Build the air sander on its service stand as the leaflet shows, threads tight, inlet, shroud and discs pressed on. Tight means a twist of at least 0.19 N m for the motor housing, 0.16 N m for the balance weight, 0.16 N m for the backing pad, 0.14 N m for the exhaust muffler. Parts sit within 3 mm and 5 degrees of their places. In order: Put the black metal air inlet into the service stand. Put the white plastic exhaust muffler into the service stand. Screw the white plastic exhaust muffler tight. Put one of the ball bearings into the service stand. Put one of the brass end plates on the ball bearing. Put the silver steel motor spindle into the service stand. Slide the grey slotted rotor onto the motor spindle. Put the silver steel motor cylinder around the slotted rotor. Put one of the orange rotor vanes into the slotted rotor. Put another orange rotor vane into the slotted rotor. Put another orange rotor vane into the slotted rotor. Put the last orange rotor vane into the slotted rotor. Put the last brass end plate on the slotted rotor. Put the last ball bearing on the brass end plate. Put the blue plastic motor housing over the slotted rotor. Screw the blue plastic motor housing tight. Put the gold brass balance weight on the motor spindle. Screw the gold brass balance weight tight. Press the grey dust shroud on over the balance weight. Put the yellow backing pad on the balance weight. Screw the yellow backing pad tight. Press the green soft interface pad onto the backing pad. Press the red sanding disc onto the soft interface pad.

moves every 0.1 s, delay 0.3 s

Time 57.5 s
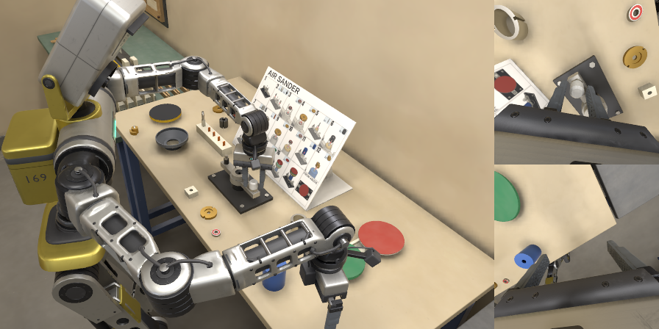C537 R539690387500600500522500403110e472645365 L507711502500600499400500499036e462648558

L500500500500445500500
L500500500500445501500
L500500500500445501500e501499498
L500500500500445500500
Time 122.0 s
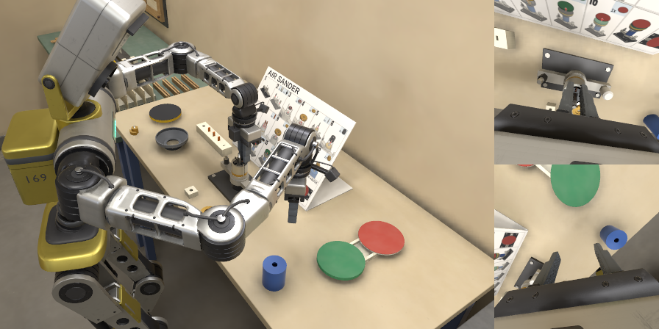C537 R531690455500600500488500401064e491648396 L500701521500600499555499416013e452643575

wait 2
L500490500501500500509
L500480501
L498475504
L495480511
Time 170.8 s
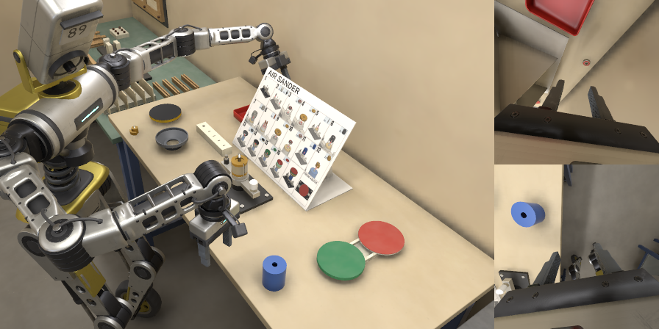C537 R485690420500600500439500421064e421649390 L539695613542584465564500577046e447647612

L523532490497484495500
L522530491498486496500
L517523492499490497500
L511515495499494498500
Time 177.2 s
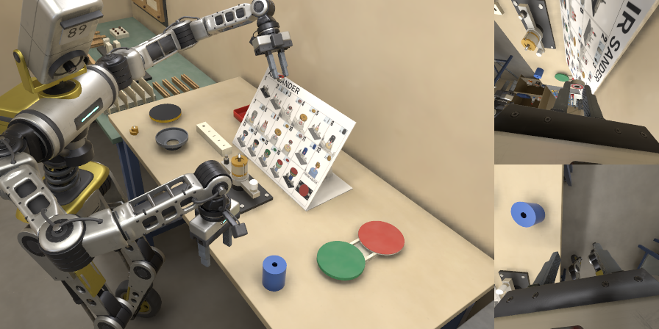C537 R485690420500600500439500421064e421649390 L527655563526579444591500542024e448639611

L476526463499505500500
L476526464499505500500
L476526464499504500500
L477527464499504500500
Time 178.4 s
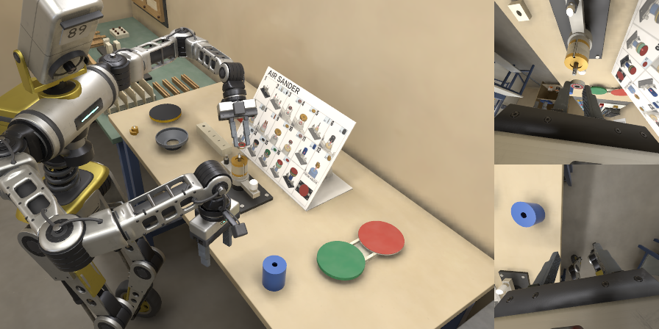C537 R485690420500600500439500421064e421649390 L498687518515576437597500523024e448646611

L500500500
hold
hold
hold
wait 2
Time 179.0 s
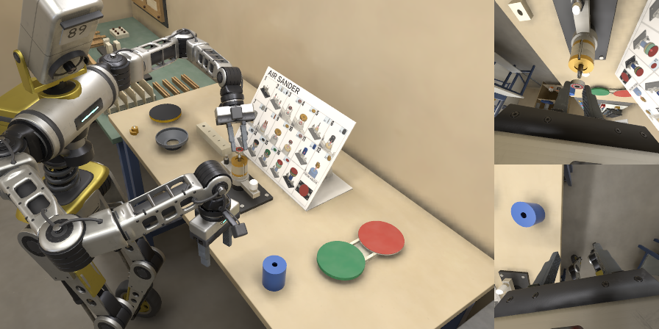C537 R485690420500600500439500421064e421649390 L497689516515577437597500523024e449646611

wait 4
L500504502
L500508503
L500511502e499499501
L500512501e500499500
L500512500
L500511500
L500507500
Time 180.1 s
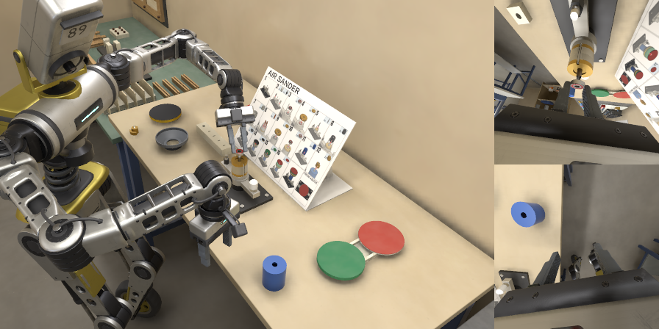C537 R485690420500600500439500421064e421648390 L497692517515576437597500523024e448646611

hold
hold
hold
L500500500500500500512
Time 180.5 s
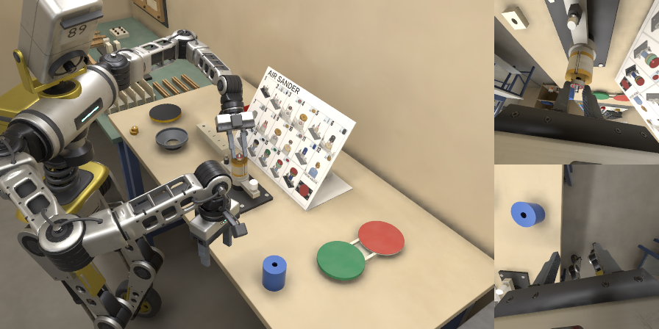C537 R485690420500600500439500421064e421649390 L497696517515576437597500523024e449647611

hold
hold
hold
hold
hold
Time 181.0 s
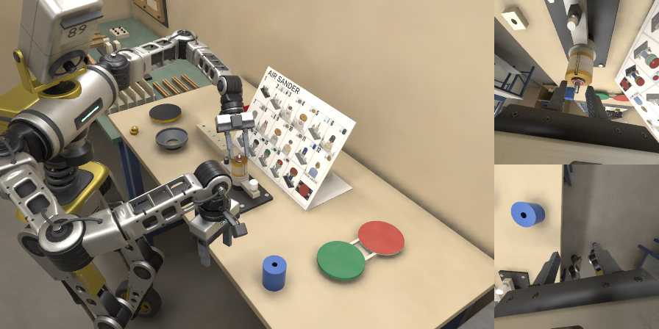C537 R485690420500600500439500421064e421649390 L497696517515577437597500523036e449647611

L500491500
L500481500
L500471500
L500466500
L500472500
L500481500
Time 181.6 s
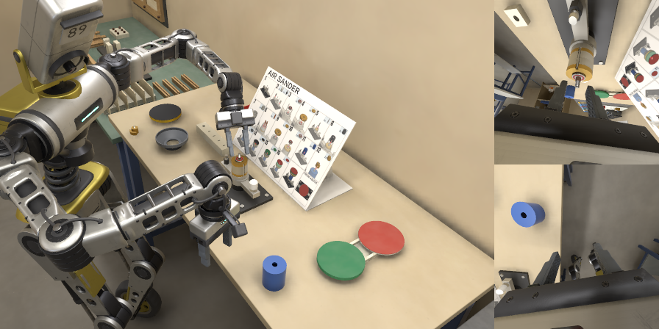C537 R485690420500600500439500421064e421649390 L497692517515577437597500523036e448646611

L500490500
hold
hold
hold
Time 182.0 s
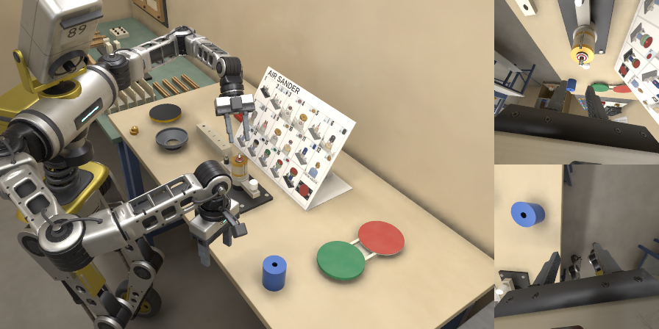C537 R485690420500600500439500421064e421649390 L497680517515576437597500523036e449644611

B500500497
B500500488
B500500475
R499500499 L500500499 B500500462
L500500498500501500500 B500500451
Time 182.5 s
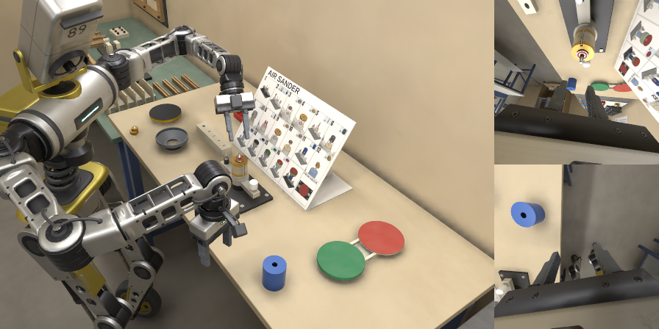C537 R485690420500600500439500421064e421649390 L497680517515576437597500523036e449644611

R499500499 B499500441
B499500434
R499500499 B499500428
B500500425
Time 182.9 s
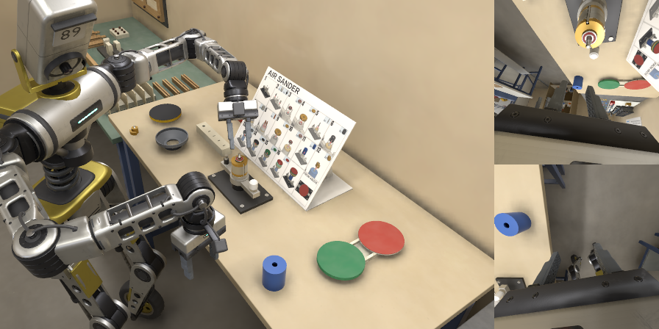C537 R476690409500600500431500428064e409649386 L498680504508576436599500512036e460644603

L500500499 B500500424
B500500426
B499500429
B499500435
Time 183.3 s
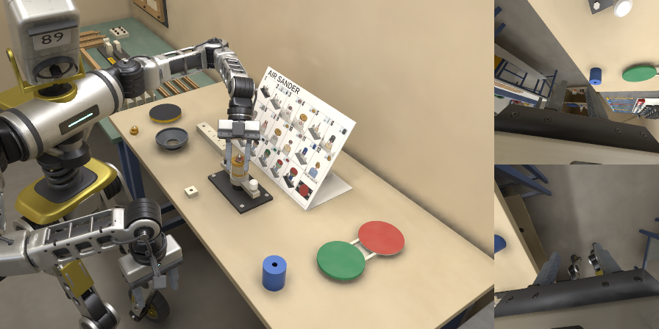C537 R450690387500600500416500446064e376649381 L494680475492576436599500487036e484644576

L500500501 B500500444
R501500500 B500500455
L501500501 B500500466
B500500478
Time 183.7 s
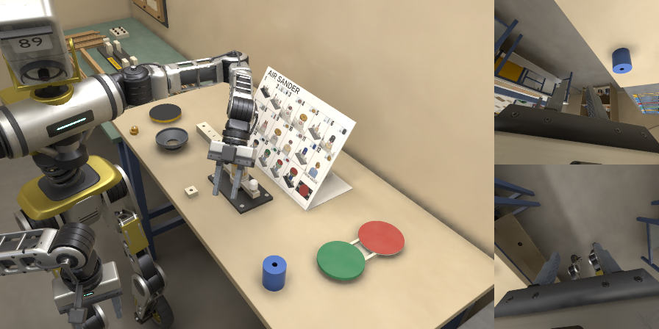C537 R427690376500600500407500463064e357649383 L487680453480577439595500469036e494644558

R501500501
L501500501 B508500499
B522500501
B538500500
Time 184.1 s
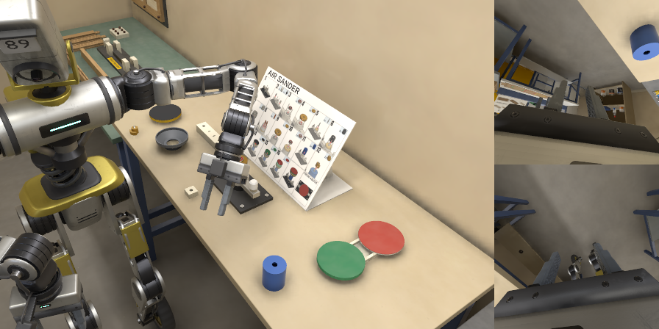C537 R413690371500600500404500473064e344649385 L481680441474577441591500459036e499644545

R502502497 B550500500
B557500500
B557500500
B552500500
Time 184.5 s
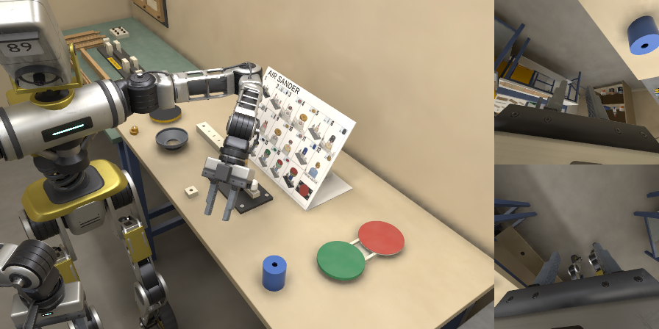C537 R418690364500600500404500473064e349649379 L486679435474576441591500459036e504644539

B543500500
B530500500
B514500500
B502500502
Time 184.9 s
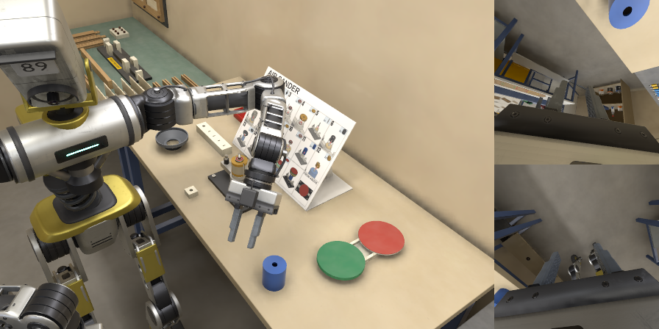C537 R434691342500600500404500473064e366649355 L502680413473577441591500459036e521644516

B498500507
B499500514
B501500521
L501501500500499500500 B502500527
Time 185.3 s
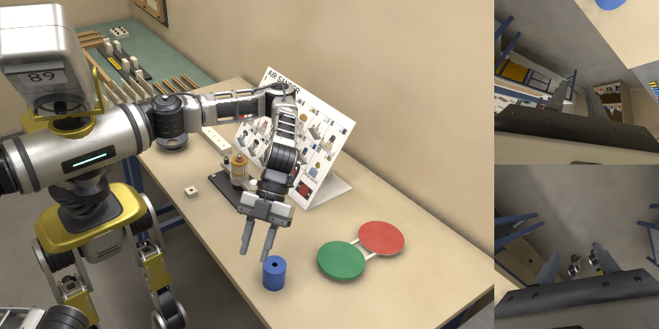C537 R438690338500600500404500473064e369649352 L505680409474576441591500459036e522644514

L500500501 B502500533
R501500501 L500500501 B502500539
B502500545
B502500550
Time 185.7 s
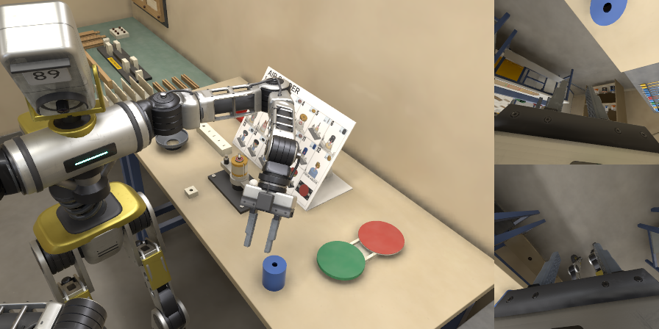C537 R445690340500600500405500467064e375649351 L509680415478576440594500465036e520644520

B502500555
L500500501 B503500560
B503500564
R501500500 B503500568
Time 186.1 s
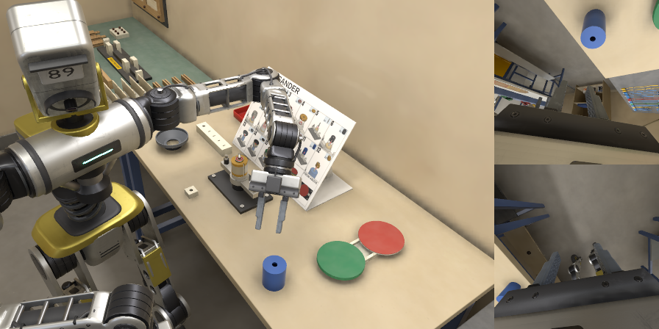C537 R465691348500600500412500453064e397649348 L516680432487576437598500480036e510644540

B503500572
B503501576
B503501579
B503500581
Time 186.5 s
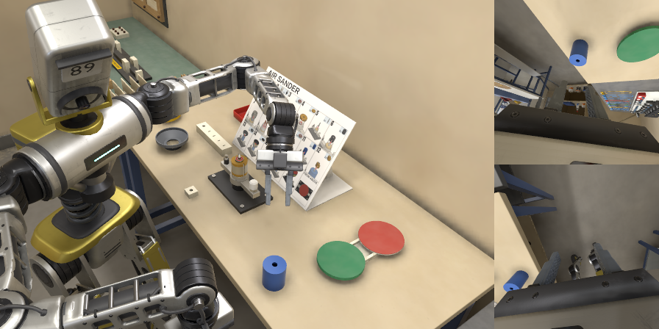C537 R486691360500600500421500439064e416649348 L521680452498576436600500497036e499644555

B504500582
B504500584
B504500585
L500500501 B503500586
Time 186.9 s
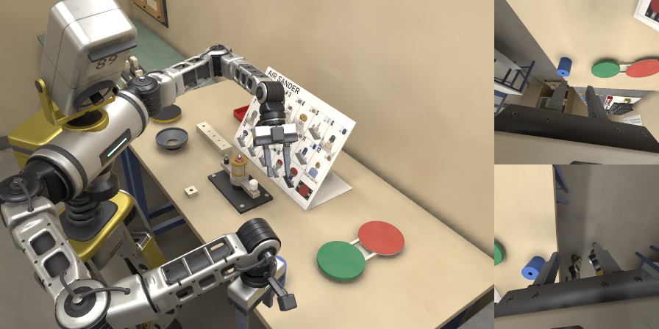C537 R510690383500600500437500422064e445649355 L523680480513576437598500521036e477644575

B503501586
B503501585
R500500501 B504500584
B504500583
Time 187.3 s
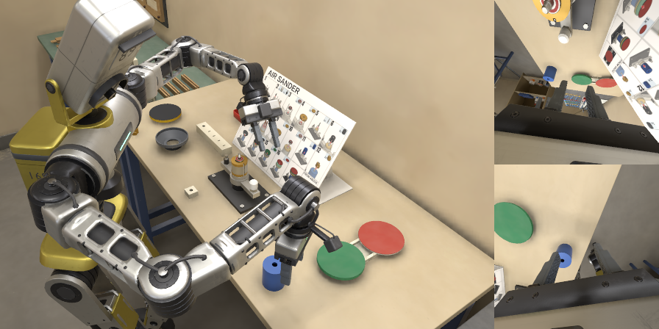C537 R529691413500600500459500409064e473649369 L518680510529576442589500545036e449644590

B503500581
B503500578
B503500575
R500500499 B503500572
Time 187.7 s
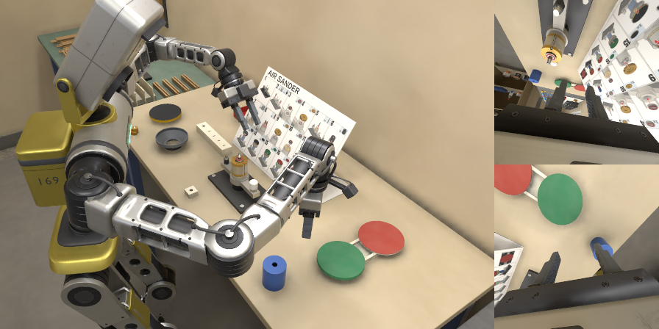C537 R540691446500600500483500401064e498649390 L504680538542576451575500566036e417644598

B503500569
B503500565
B503500560
L501500499 B502501555
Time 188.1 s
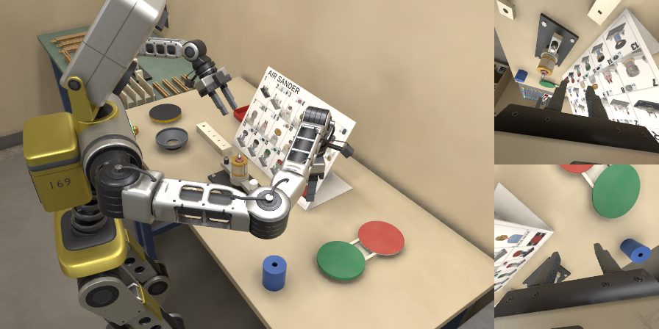C537 R543691478500600500506500400064e514649413 L487680559552576462558500581036e389644597

B502501550
B502500545
R500500499 B502500539
R501500499 B501500533
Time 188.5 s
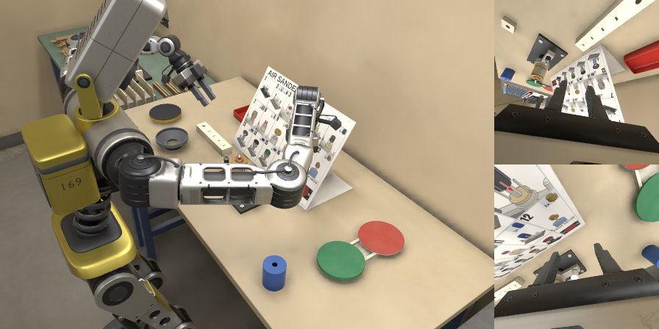C537 R539691503500600500524500403064e523649434 L470680572558576473542500591036e366644593

B501500527
B501500521
R501500499 L501500500 B501500514
B500500508
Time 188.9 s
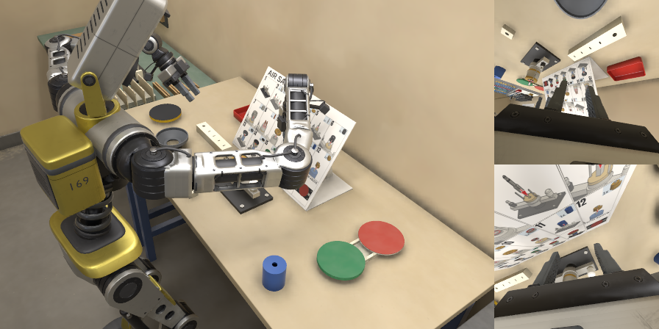C537 R534690521500600500537500407064e527649451 L456680580562576480530500595036e350644586

L501500499
hold
hold
hold
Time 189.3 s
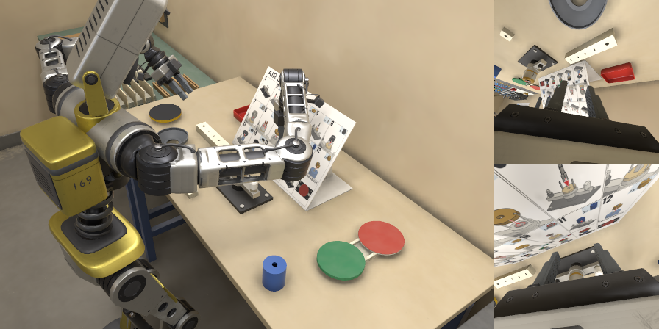C537 R533690525500600500540500408064e528649455 L453680582562576483527500596036e347644585

hold
R499501491500499500521
R497503479500497500500
R496505466500496500500
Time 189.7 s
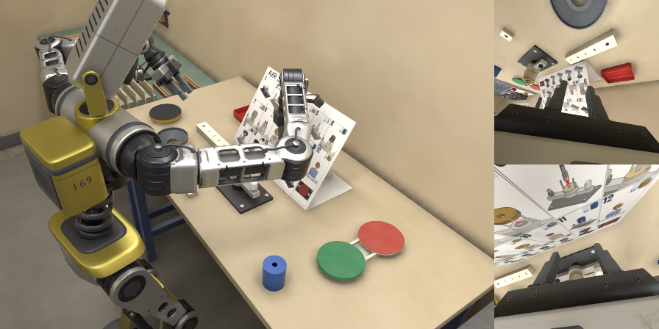C537 R532690525500600500540500409064e528649455 L453680582562576483527500596036e347644585

R495507457500495500500
R494508451500494500500
R493508448500493501500
R493507446499493501500
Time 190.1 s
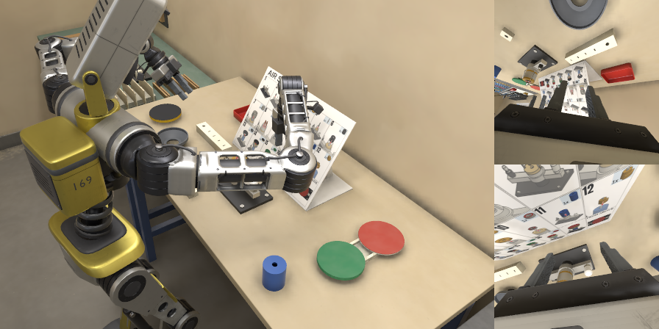C537 R531692515500600500544500410085e529650446 L453680582562576483527500596036e347644585

R493508446499493500500
R493508447500493500500
R493508447500493501500
R493508447499493501500
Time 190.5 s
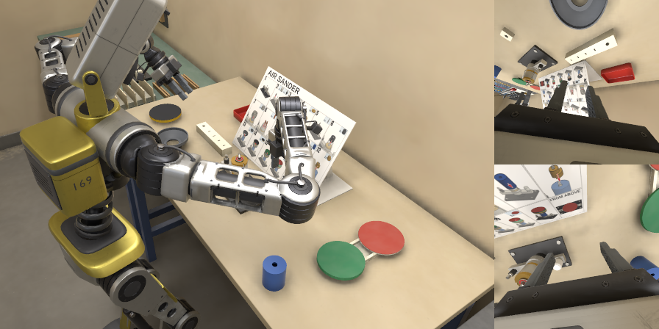C537 R528695492501600500553500415085e528651424 L453680582562576483527500596036e347644585

R493508447499493500500
R493508447500493500500
R493508447500493501500
R493508447499493501500
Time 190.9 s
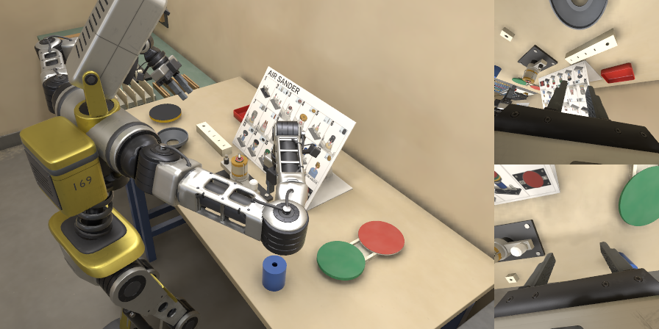C537 R525699467501600500563500422085e517647395 L453680582562576483527500596036e347644585

R493507448499494500500e455480465
R493507451500494500500e453483469
R494506456500494500500
R496505467500496500500
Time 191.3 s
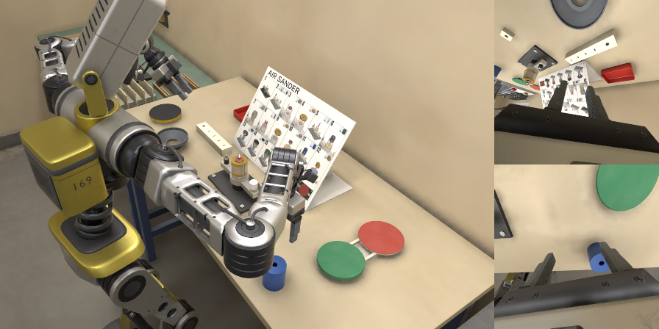C537 R522703444500600500571500429085e498637376 L453680582562576483527500596036e347644585

R498503479499498500500
R499502490499499500500
hold
R500500500
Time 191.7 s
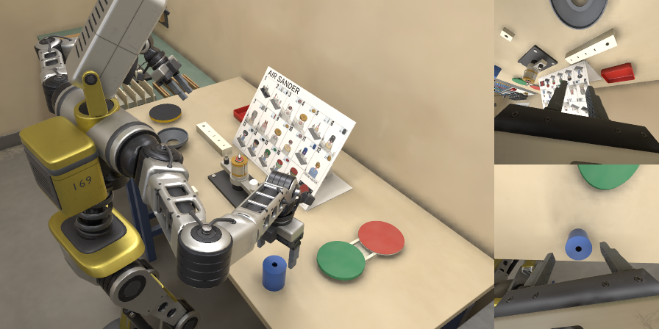C537 R520705430500600501575500434085e485633370 L453680582562576483527500596036e347644585

hold
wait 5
R500508501
R499517503500501501500
R499522502
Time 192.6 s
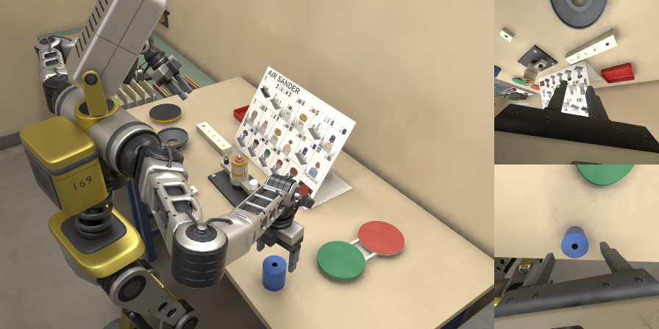C537 R520705428500600500575500434085e483632369 L453680582562576483527500596036e347644585

R499523501
R499521500
R500516500
R500509500
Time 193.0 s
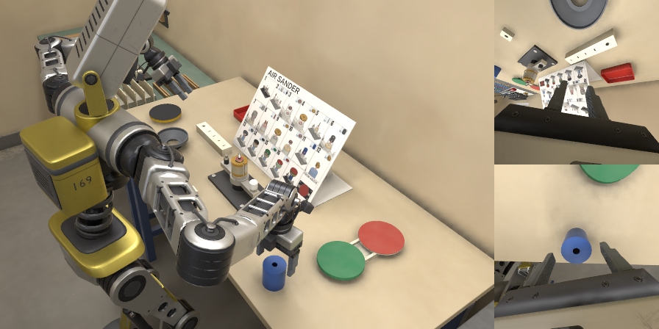C537 R520711429499600500575500433085e486632370 L453680582562576483527500596036e347644585

hold
hold
hold
R500499500500500500460
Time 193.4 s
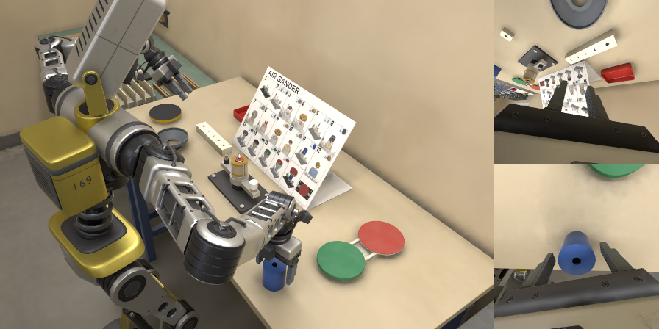C537 R520718429499600500575500433085e489633372 L453680582562576483527500596036e347644585

R500500500500500500460
R500500500500500500460
R500500500500500500490
R500500500500500500490
R500500500500500500490
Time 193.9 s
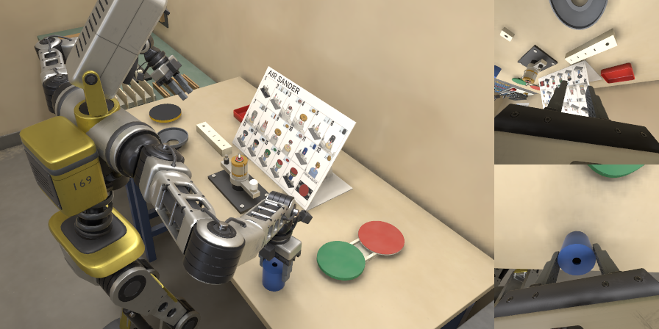C537 R520718429499600500575500433058e489633372 L453680582562576483527500596036e347644585

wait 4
R500491503500498500500
R501481507500496499500
R502473518500495499500e506507503
R502469529500494500500e517513508
R503467537500494500500
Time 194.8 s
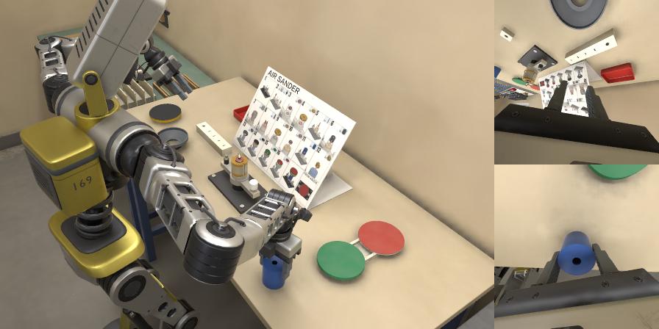C537 R520715430500600500576500435058e489633371 L453680582562576483527500596036e347644585

R502468541500493500500
R499471544500492501500
R495474545500492501500
R491477546500493500500
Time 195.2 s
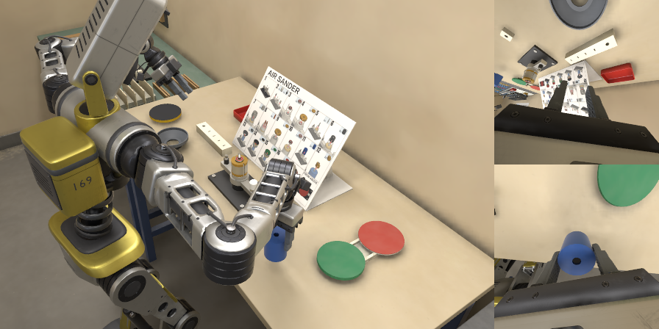C537 R521702443500600500581500442058e495637374 L453680582562576483527500596036e347644585

R488480546500493500500
R485482547500493500500
R484484547501493500500e530506553
R482485547501493500500
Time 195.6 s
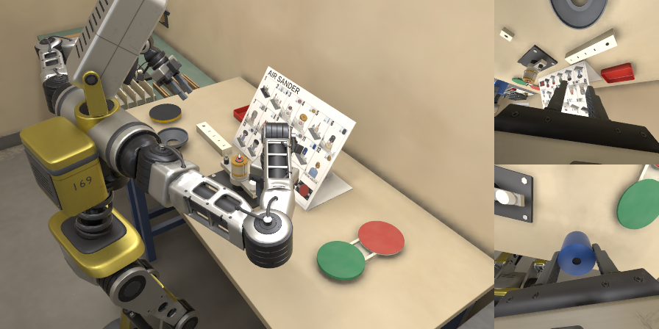C537 R518691462500600499587500451058e512643389 L453680582562576483527500596036e347644585

R482485547500493500500
R481485547500493500500e515493559
R481486547501493500500e510486555
R481487547501493500500e504478551
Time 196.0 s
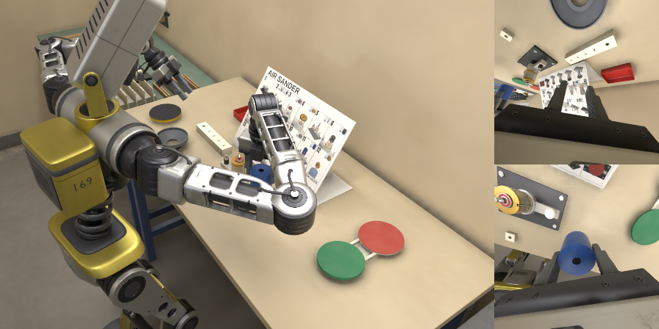C537 R510683485500600500593500462058e527647418 L453680582562577483527500596036e347644585

R482489547500493500500e500482552
R483493545501493500500e496491550
R484500539501493500500e494497542
R489507527501493500500
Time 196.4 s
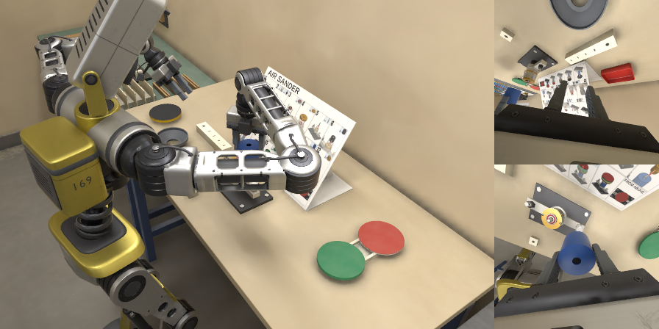C537 R502677506500600499596500472058e530639442 L453680582562576483527500596036e347644585

R495511514501494500500
R499509505
R500503501500499500500
hold
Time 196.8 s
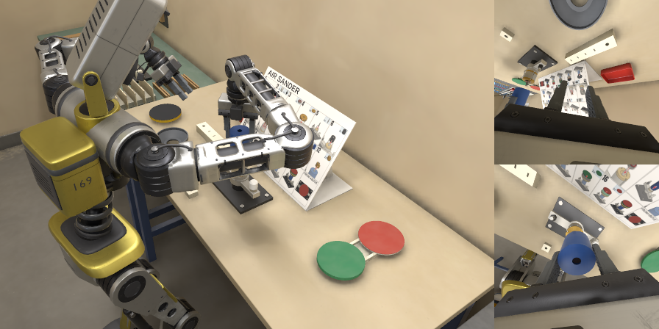C537 R497679518500600500598500481058e528639454 L453680582562576483527500596036e347644585

hold
hold
hold
R500500500
hold
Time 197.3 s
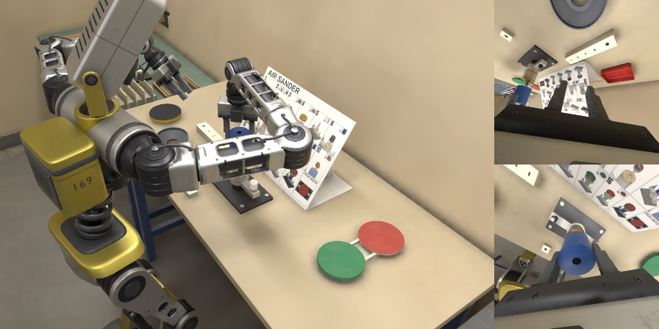C537 R497680518500600500598500483058e528640455 L453680582562576483527500596036e347644585

hold
R499509501
R499517502500499500500
R499520501500496500500
R500517500500493500500
R500512500500489500500
R500507500501485500500
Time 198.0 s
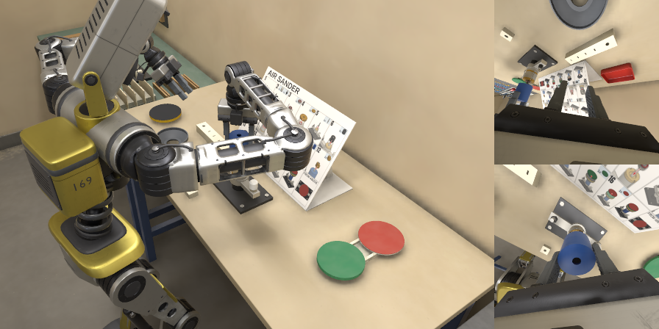C537 R496684519500600500599500483058e528642455 L453680582562576483527500596036e347644585

R500506500500483500500
R500506500500484500500
R500504500500488500500
R500503500500493500500
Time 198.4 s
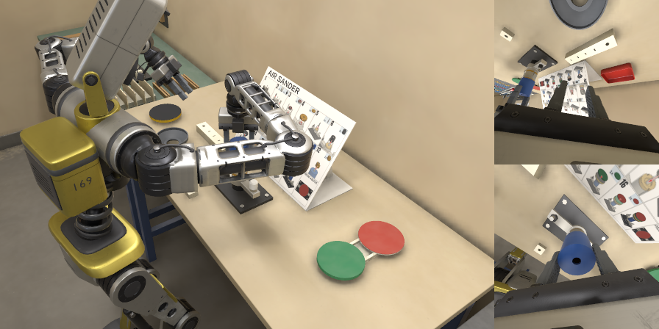C537 R496690519500600500600500502058e528646454 L453680582562576483527500596036e347644585

R500501500500497500500
hold
hold
R500502500500497500500
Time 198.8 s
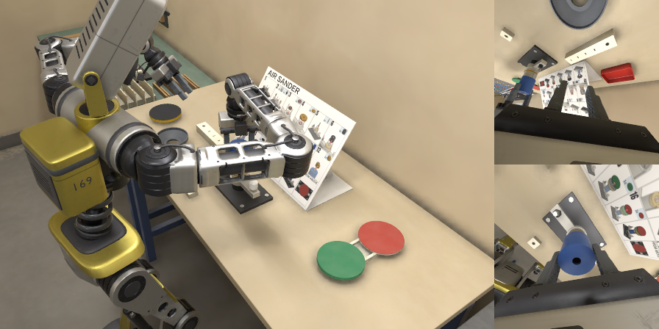C537 R496692519500600500599500517058e528646454 L453680582562576483527500596036e347644585

R500504500500494500500
R500507500500492500500
R500509500500489500500
R500510500500486500500
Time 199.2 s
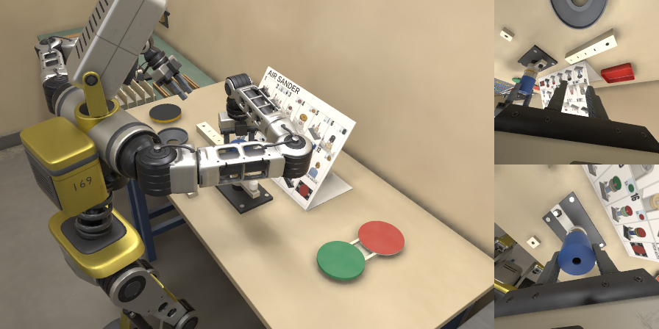C537 R496692519500600500598500520058e528647454 L453680582562576483527500596036e347644585

R500511500500484500500
R500512500500484500500
R500512500500485500500
R500510500500487500500e500501499
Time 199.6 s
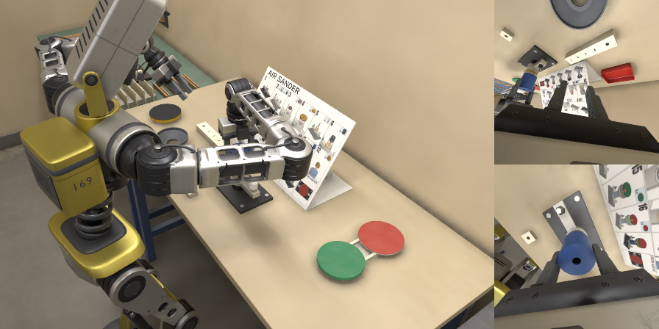C537 R496696519500600500594500535058e528648454 L453680582562576483527500596036e347644585

R500508499500489500500
R500506500500492500500
R500504500500495500500
hold
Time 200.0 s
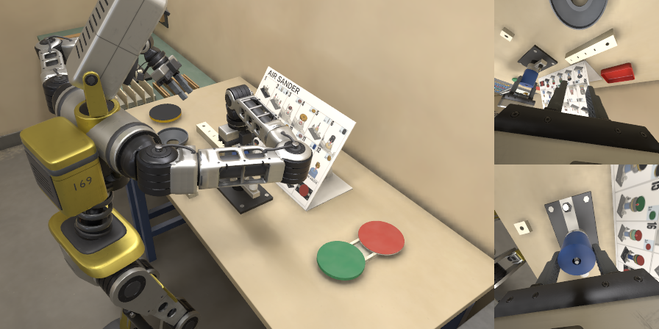C537 R496701519500600500583500555058e528650454 L453680582562576483527500596036e347644585

hold
hold
R500501500500521500500
R500501500500542500500
